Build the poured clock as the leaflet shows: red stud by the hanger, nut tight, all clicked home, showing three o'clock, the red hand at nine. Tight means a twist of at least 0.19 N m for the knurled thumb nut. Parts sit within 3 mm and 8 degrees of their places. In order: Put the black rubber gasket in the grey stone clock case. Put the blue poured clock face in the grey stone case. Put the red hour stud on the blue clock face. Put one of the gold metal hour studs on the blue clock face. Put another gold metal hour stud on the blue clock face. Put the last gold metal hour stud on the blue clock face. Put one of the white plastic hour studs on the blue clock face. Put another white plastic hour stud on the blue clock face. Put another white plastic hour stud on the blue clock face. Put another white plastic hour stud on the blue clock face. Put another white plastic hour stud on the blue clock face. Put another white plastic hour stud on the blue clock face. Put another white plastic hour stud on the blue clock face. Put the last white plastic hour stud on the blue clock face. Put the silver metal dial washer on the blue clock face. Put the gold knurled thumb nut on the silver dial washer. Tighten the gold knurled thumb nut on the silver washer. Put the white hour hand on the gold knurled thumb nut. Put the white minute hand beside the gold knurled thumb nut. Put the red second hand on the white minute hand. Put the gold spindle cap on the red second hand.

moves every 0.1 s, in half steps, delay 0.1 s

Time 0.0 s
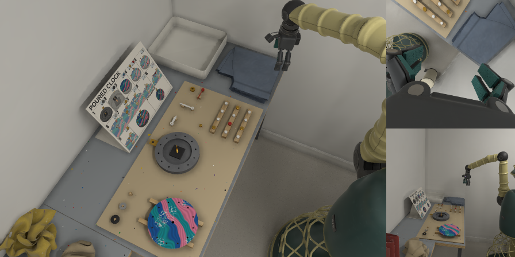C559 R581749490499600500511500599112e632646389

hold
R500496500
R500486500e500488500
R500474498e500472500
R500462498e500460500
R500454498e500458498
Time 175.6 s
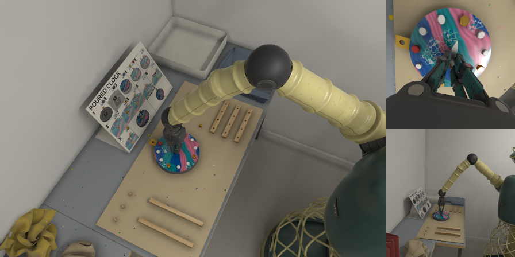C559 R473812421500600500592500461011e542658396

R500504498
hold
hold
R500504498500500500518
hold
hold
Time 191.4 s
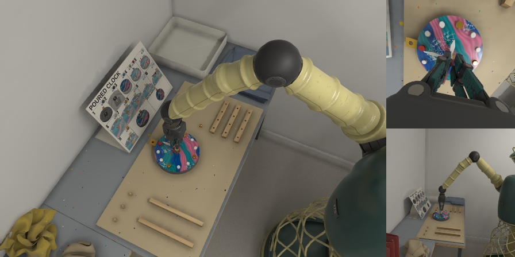C559 R473801421500600500591500459011e546651394

hold
hold
hold
R500500502
hold
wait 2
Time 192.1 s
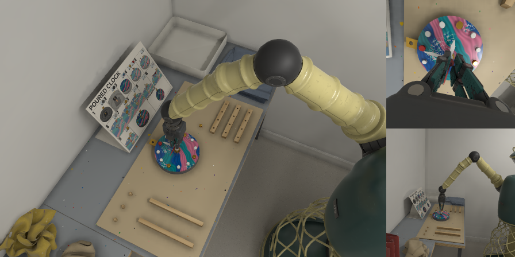C559 R473801422500600500591500459011e546651394

R500502496
R498504492
R496510494
R498516498
R500516500
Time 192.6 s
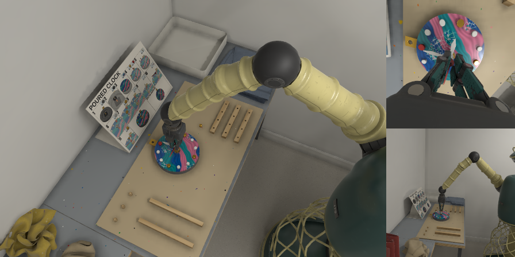C559 R473803421500600500591500459011e545653394

R502512500
hold
R500502498
hold
hold
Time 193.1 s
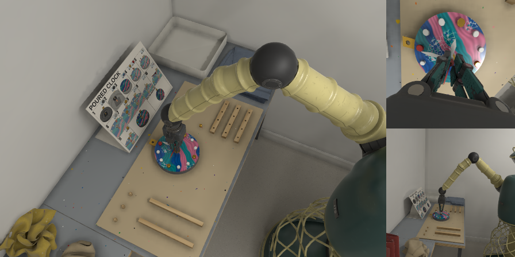C559 R473805421500600500591500459011e544654394

R500506500
R500514500
R500516500
R500512500
R500508500
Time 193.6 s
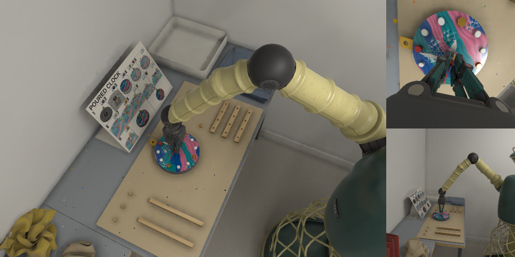C559 R473807421500600500591500459011e543655394

hold
hold
R500506500500500500518
hold
hold
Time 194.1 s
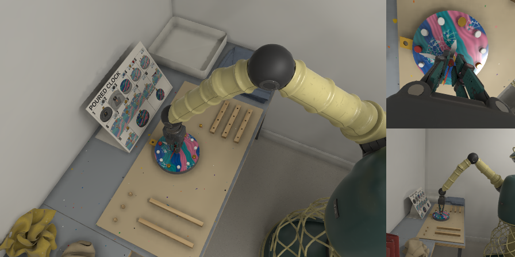C559 R473808421500600500591500459029e543656395

hold
R502490498
R502478498
R504468504
R507462510
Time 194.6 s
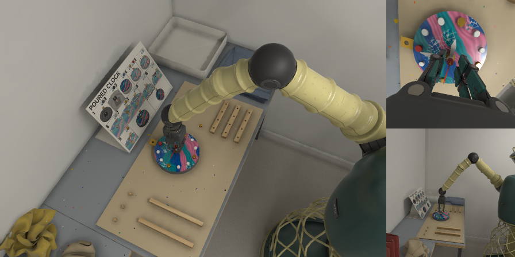C559 R473804421500600500591500459029e545653394

R519468527
R535484550
R548496569
R558502579
R562514583
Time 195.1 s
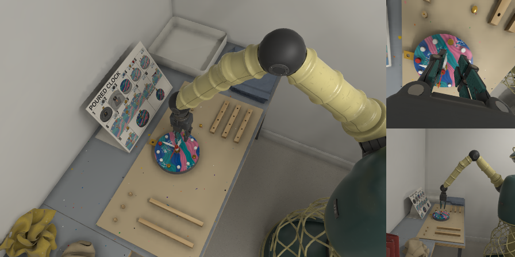C559 R483801435500600500591500459029e551647404

R562536585e512508581
R558552579e504522580
R550558571e498528570
R539548554e495526552
R528532536e496518536
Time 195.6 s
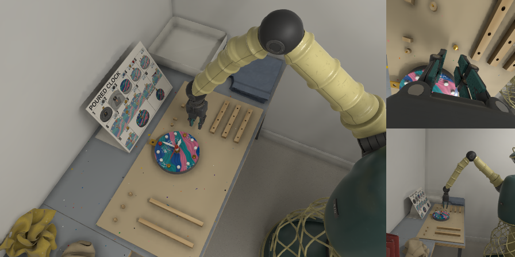C559 R498813455500600500591500459029e552652423

R515516519e497510518
R506504506e500504504
R502500500500500500500e500502498
hold
hold
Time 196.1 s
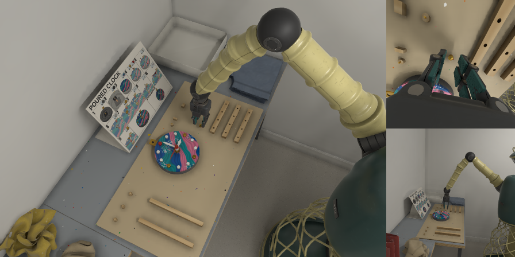C559 R500815458500600500591500459029e552653426

R500508500500500500495
R502520498
R502532498
R500538500
R500532500
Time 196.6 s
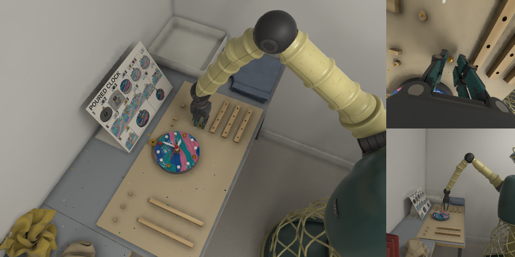C559 R500822458500600500591500459024e549658427

R500520500
R500508498
hold
hold
hold
R500500500500500500476
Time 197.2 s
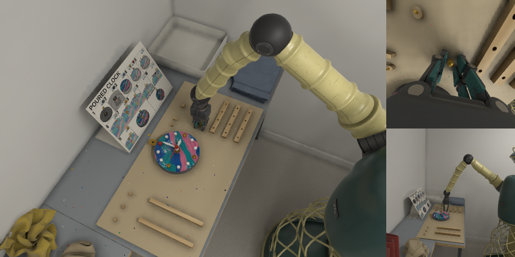C559 R500824458500600500591500459024e548660428

hold
hold
hold
R502496500
R502482500
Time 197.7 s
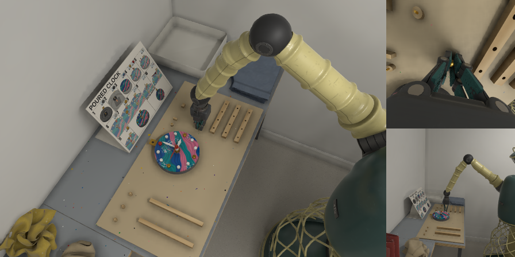C559 R500824458500600500591500459008e548660428

R500462498
R498434496
R495414490
R481408473
R467418450e519454443
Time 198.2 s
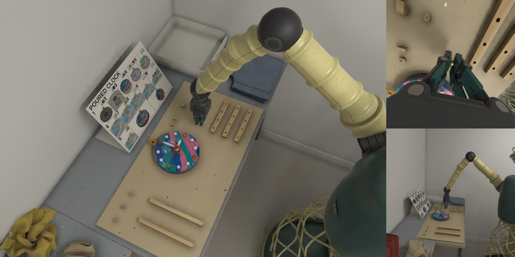C559 R499809456500600500591500459008e555648421

R448440429e501474434
R438464415e488492427
R435486408e476508429
R435498408500500500500e473516435
R438506417
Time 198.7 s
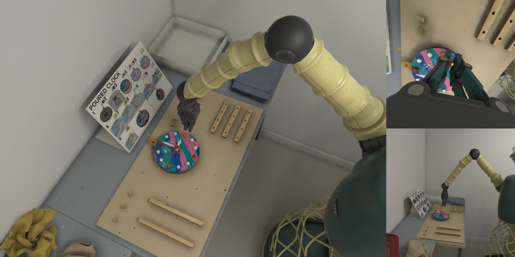C559 R484797436501600500591500459008e551646402

R448512429
R463516448
R476518467
R491514485
hold
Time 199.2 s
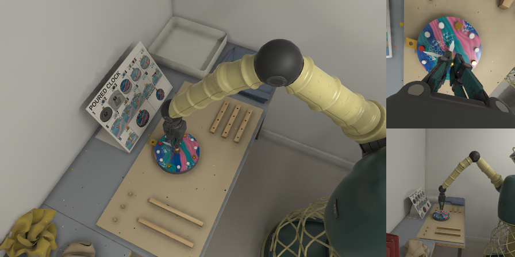C559 R473801421501600500591499459008e546652393

R500498500
hold
hold
hold
R500508500
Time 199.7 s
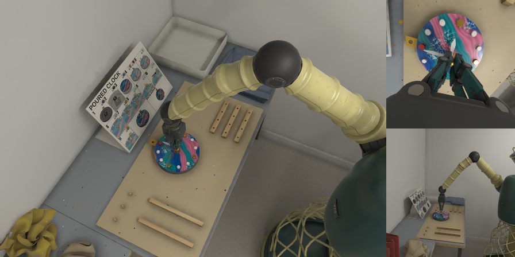C559 R473801421500600500591500459008e546652394

R500516500
R500518500
R500516500
hold
hold
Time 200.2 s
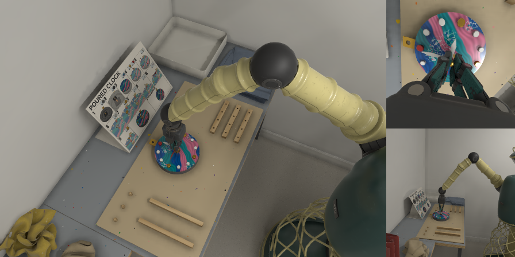C559 R473805421500600500591500459008e544654394

hold
R500506498
R500510498
R500512500
R500514500
R500516500
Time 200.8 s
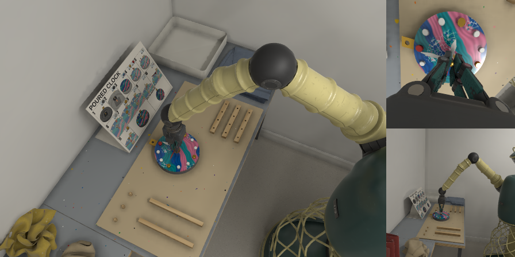C559 R473806421500600500591500459008e544655394

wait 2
R500512500
R500508500
R500506500
R500502500
hold
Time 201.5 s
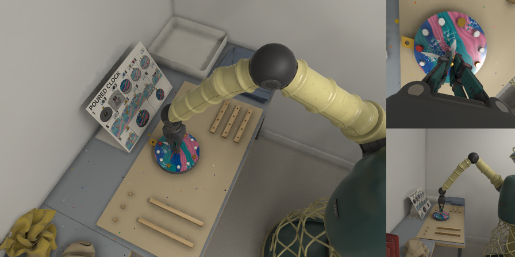C559 R473806421500600500591500459008e544654394

R500500500
R500498500
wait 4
R500496500500500500540
R500496500500500500540
R500498500500500500540
R502500498500500500540
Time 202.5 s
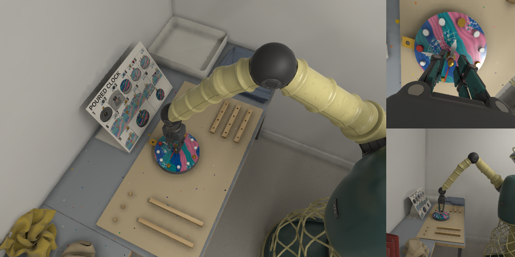C559 R473805421500600499591500459053e544654394

R502500498500500500540
R500500500502500500540
R500500500502500500529
R500500498500500500500
hold
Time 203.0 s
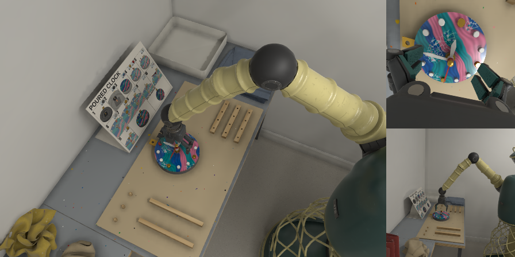C559 R473806421500600500591500459111e544654394

hold
R500490500
R500474500
R502450498
R506424498
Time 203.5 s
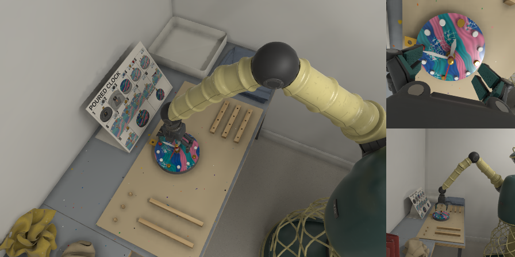C559 R473798421500600500591500459111e547651393

R514408493e551442489
R533410486
R537428484
R525450487
R510474493
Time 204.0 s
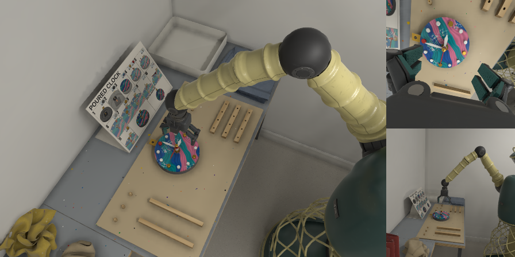C559 R480779418499600500591501459111e560637389

R502492498
hold
hold
hold
hold
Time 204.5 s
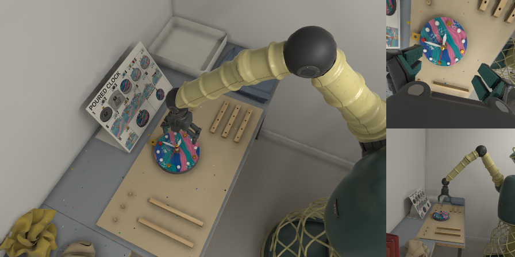C559 R480778418500600500591500459111e561636388

hold
hold
hold
hold
R500498500
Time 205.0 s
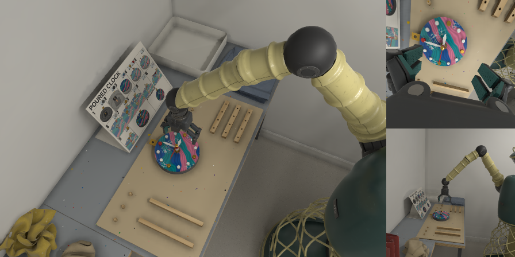C559 R480779418500600500591500459111e561636388

done
